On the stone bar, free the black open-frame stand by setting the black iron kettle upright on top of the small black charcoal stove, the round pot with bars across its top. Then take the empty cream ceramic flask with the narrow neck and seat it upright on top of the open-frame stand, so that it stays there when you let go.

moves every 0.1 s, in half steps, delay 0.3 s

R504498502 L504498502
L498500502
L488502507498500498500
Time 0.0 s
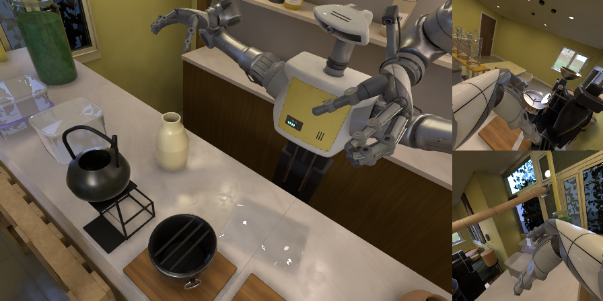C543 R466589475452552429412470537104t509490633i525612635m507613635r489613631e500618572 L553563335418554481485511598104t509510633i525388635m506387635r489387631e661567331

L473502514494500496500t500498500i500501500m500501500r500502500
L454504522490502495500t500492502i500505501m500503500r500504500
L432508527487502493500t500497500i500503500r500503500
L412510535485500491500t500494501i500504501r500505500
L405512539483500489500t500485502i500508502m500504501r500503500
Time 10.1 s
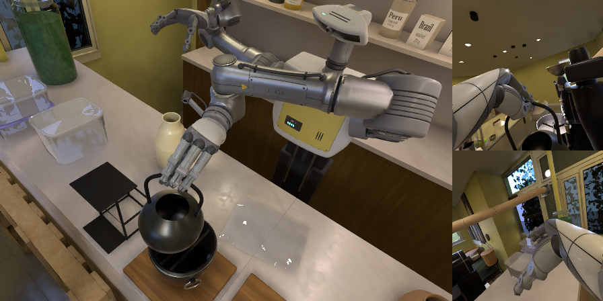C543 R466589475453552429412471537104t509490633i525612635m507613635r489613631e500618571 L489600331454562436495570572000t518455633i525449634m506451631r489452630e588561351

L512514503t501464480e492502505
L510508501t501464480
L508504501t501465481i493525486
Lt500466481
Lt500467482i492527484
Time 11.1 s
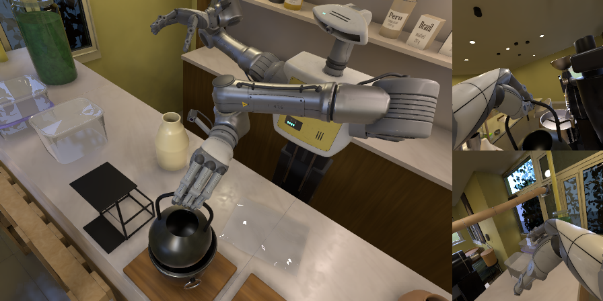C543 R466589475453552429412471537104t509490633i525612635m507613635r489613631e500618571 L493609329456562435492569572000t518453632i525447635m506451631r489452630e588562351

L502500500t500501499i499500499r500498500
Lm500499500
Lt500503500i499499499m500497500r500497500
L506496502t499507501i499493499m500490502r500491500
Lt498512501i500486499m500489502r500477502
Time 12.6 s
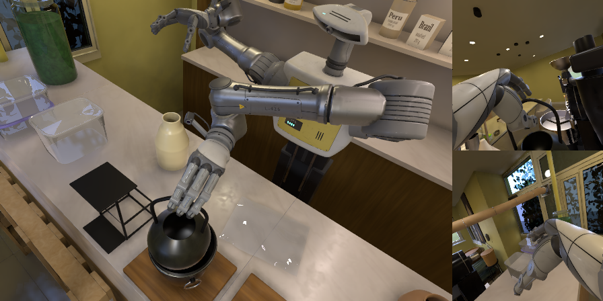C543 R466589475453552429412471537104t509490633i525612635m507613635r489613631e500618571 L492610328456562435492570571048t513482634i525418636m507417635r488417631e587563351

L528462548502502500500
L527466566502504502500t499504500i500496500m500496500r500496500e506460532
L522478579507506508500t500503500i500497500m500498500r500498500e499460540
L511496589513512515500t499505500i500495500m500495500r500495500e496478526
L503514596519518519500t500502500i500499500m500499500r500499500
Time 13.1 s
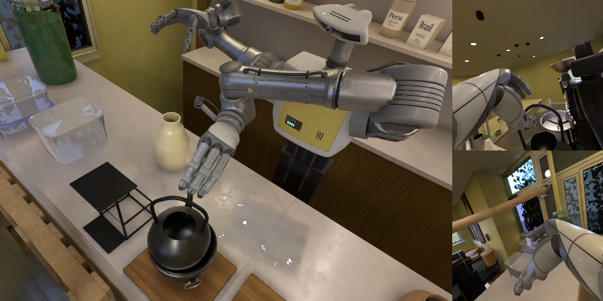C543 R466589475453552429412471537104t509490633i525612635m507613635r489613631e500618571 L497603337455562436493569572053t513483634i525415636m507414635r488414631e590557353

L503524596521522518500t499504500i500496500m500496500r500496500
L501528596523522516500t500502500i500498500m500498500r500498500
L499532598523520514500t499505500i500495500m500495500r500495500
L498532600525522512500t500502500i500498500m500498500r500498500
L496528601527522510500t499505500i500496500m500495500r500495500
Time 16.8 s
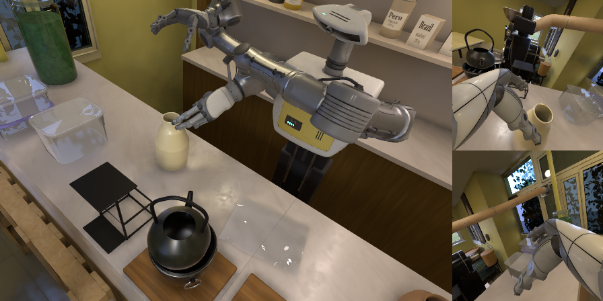C543 R466589475453552429412471537104t509490633i525612635m507613635r489613631e500617571 L486626422427564525533501594104t509510633i525388635m507388635r488457584e570573362

L492510507t501496501i500504501m500502500
L481518509500500498500t501495501i500505501m500505500
L471524512t500490502i500505501r500500499
L469530514t500499500i500501500m500501500r500500501
L471532514t500498499i500503499m500503500r500500501
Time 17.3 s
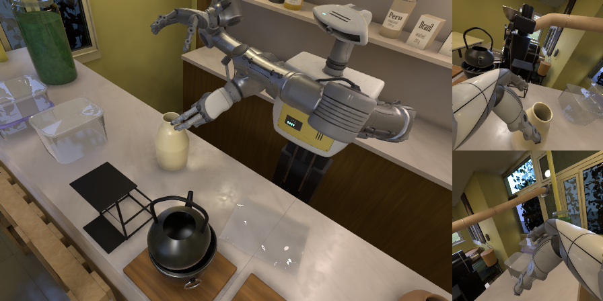C543 R466589475453552429412471537104t509490633i525612635m507613635r489613631e500617571 L484628423427564525533501594102t509508634i525390635m507389635r489457571e569574363

L475528514t500499499i500503499m500505500
L479522512t501497500i500504500
L486516507t501495500i501505500m500505500r500500499
L492510505t501495500i501506500m500505500
L496504502m500505500
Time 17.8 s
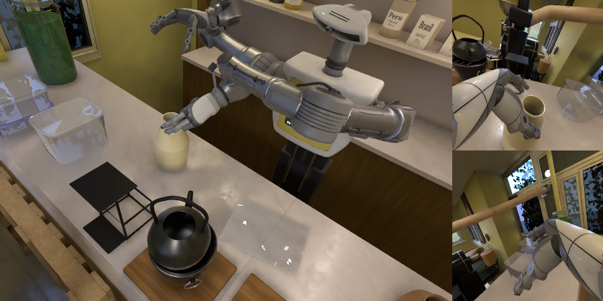C543 R466589475453552429412471537104t509490633i525612635m507613635r489613631e500617571 L475637427428565525533501594090t510502634i525396635m507396635r489457572e563580368

Lt500493500i500504500m500504500r500500499
L504498500t501485500i499508500m500508499r500500497
Lt500499500i500502500m500501500r500500501
Lt500501500i500503500m500503500
Lt500501500i500505500m500504501r500500502
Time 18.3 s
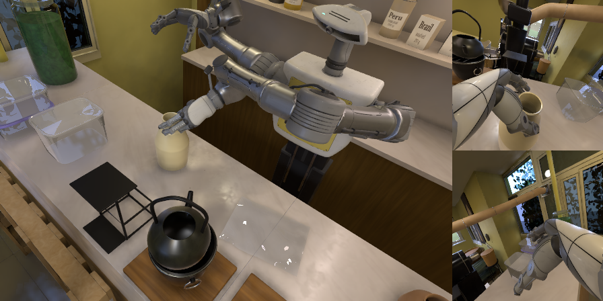C543 R466589475453552429412471537104t509490633i525612635m507613635r489613631e500617571 L473639427428564525533501594074t511494634i526404635m507403635r489457571e561582370

Lt501493500i500509500m500509500
Lt502490500i500511500m500511500
Lt502489500i500511500m500511500
Lt500502500i500510500m500511500
Lt500493499i500503499m500502499
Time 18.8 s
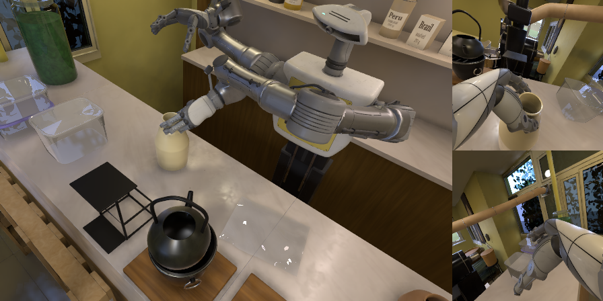C543 R466589475453552429412471537104t509490633i525612635m507613635r489613631e500617571 L473639427428564525533501594058t512487634i526414635m507412635r489457572e561582370

Lt502475496i499509498m500509497r500500497
Lt504457489i498515496m499515494
L504496502t505455486i498519495m499519493r500500497
L504490500t505455486i497523495m499523493r500500497
L504480500t505456486m499524492r500500497
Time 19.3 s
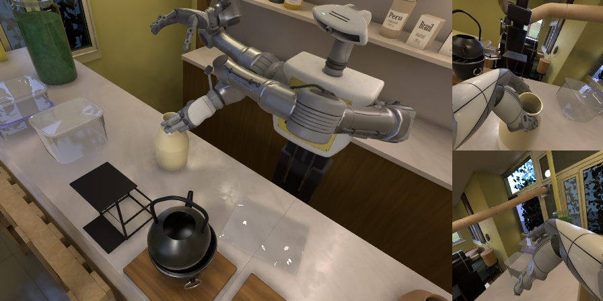C543 R466589475453552429412471537104t509490633i525612635m507613635r489613631e500617571 L473639427428564525533501594051t513485634i526419635m507417635r489457570e561582370

L504462500t504456486i498524494r500500497
L504450500t504456486m499523492r500499497
L506440500t504456486i498522494r500499497
L508442501t504456485r500499497
L506458502t504456485r500499497
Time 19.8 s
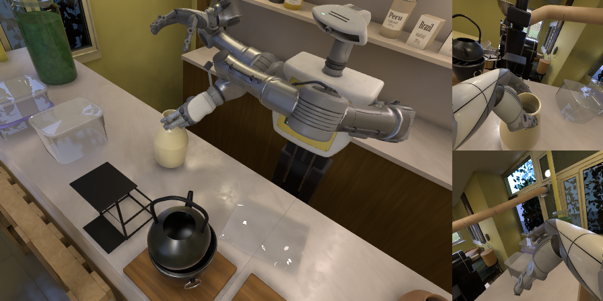C543 R466589475453552429412471537104t509490633i525612635m507613635r489613631e500617571 L473634427428565525533501594048t513483634i526420635m507418635r489457565e562580370

L504474500t504456485
L504486498t504456485r500499499
Lt504456485r500498499
Lt504456485
Lt504456485
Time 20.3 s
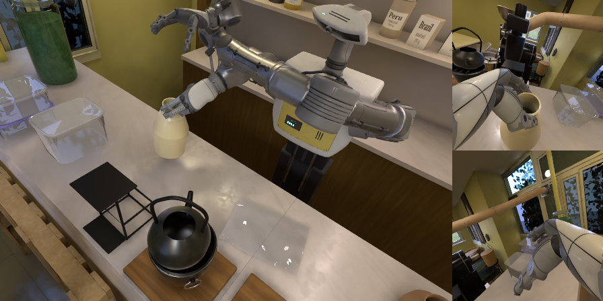C543 R466589475453552429412471537104t509490633i525612635m507613635r489613631e500617571 L473624427428565525533501594048t513483634i526420635m507418635r489455561e564575370

Lt504456485
L504496502t504456485
L504492498t504456485
L502486494t504456485
L499478484t504456485
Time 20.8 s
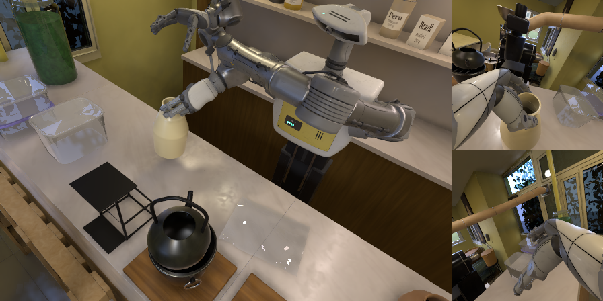C543 R466589475453552429412471537104t509490633i525612635m507613635r489613631e500617571 L473624427428564525533501594048t513483634i526420635m507418635r489453560e564574370

L496466474t504456485
L491452463t504456485
L484438451500500500500t504456485
L481428441t504456485
L479422435500500500500t504456486
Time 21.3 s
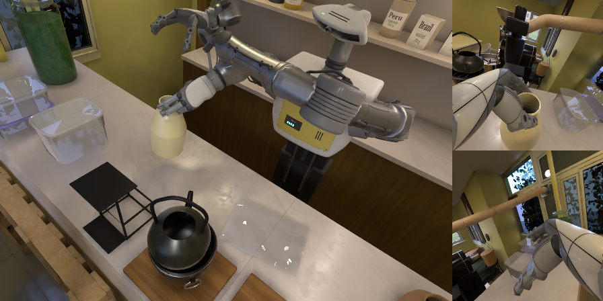C543 R466589475453552429412471537104t509490633i525612635m507613635r489613631e500617571 L471619423428565525533501594048t513483634i526420635m507418635r489453560e566573368

L479420431t504456486
L479422431t504456485
L477426430t504456485
L474426424t504456485
L472432420498498500500t504456485
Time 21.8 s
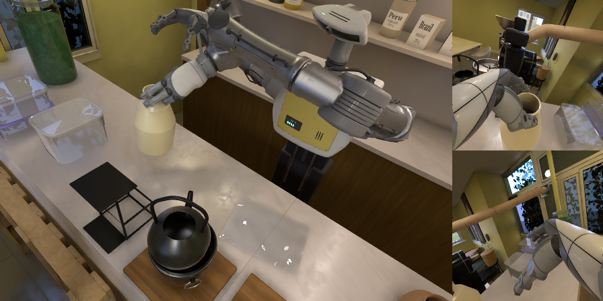C543 R466589475453552429412471537104t509490633i525612635m507613635r489613631e500617571 L464600406429565525533501594048t513483634i526420635m507418635r489453560e573569362

L468438416t503456485
L465450412t503456485
L467464410500500502500t503456486
L469478410t503456485
L471490412t503456485
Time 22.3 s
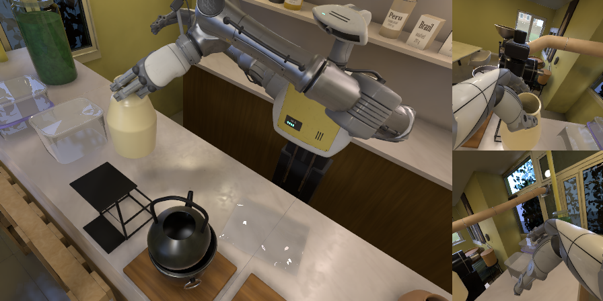C543 R466589475453552429412471537104t509490633i525612635m507613635r489613631e500617571 L455583384429566524533501594048t513483634i526420635m507418635r489453560e576567359

L474500424t503456485
L477508438498498500500t503456486
L485518459t503456486
L494528478t503456485
L501532492t503456485
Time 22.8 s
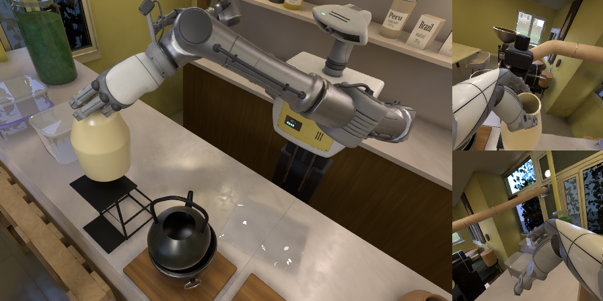C543 R466589475453552429412471537104t509490633i525612635m507613635r489613631e500618571 L445581360429567524533501594048t513483634i526420635m507418635r489453560e572572359

L504530500t503456485
L506524504t503456485
L506518502t503456485
L506510502t503456485
L506502502t503456486
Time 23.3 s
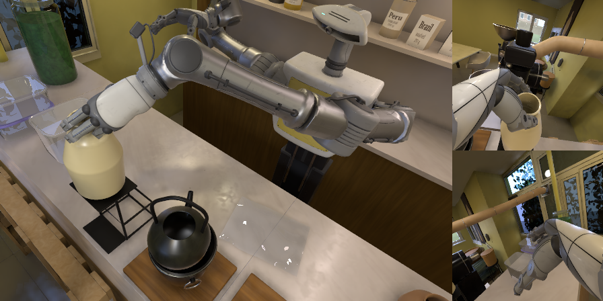C543 R466589475453552429412471537104t509490633i525612635m507613635r489613631e500618571 L443589356429567524533501594048t513483634i526420635m507418635r489453560e571578358

Lt503456486
Lt503456486
Lt503456486
L500504502t501477496i499511498m499512497
L492504505t500501500i500501500m500501500
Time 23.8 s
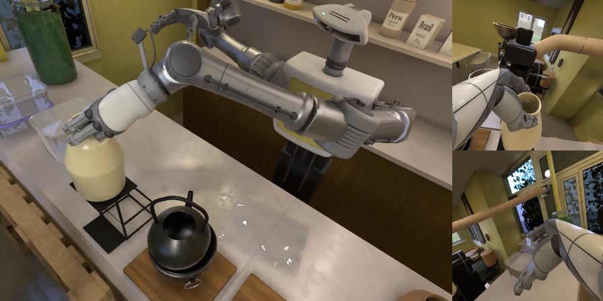C543 R466589475453552429412471537104t509490633i525612635m507613635r489613631e500618571 L443591356429567523533502594048t513483634i526420635m507418635r489453560e571579357

L490502505i500499500m500499500
hold
Lt500499500i500499500m500499500
Li500499500m500499500
Lt500503499i500495500m500495500
